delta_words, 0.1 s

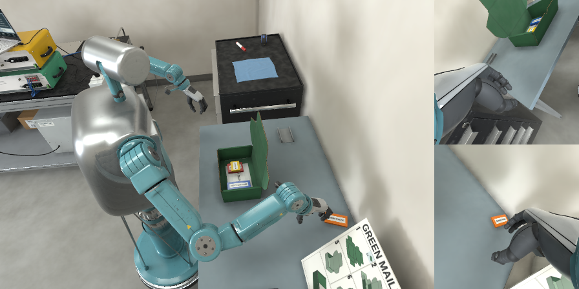R 247 897 506, -1 100 1, 98 1 22, 64, tips 15 7 124, 21 86 125, 4 86 126. L -183 871 1134, 0 100 0, -93 0 38, 23, tips 15 -28 124, 21 -66 125, 4 -66 125. Base. Camera 988, -7 70 71, 100 9 0

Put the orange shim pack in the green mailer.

R right 45 down 8 away 14 cw 13 open 1t500500500i500500500m500500500 L right 0 tipaway 0 open 1t500500500i500500501m500500500 B500500500
